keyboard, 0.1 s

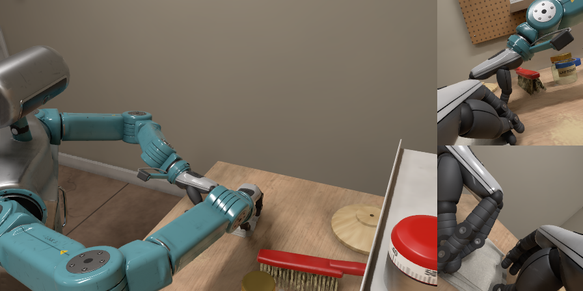R 42 617 772, 14 94 31, 38 -34 86, 25, tips 15 27 124, 21 66 126, 4 67 125. L -48 621 761, 19 80 -57, -90 37 22, 0, tips 14 -60 119, 23 -47 125, 5 -41 122. Camera 642, -2 48 88, 100 5 0

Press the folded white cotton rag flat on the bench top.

R> a1 r1 x10 L> a1 r4
